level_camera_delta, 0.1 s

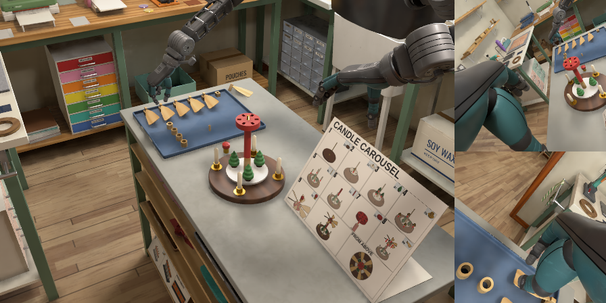R -251 838 1500, -1 100 3, -84 0 -54, 9, tips 15 30 124, 15 63 125, 6 44 74, -10 40 65. L 249 496 839, -14 98 11, 77 18 -61, 96, tips 15 12 123, 21 -106 124, 4 -106 125, -13 -107 122. Base. Camera 956, 0 58 81, 100 1 0

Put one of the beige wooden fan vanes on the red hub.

R460519541500507500501t500500500i500501500m500500500r500500501 L500500500 B500500500
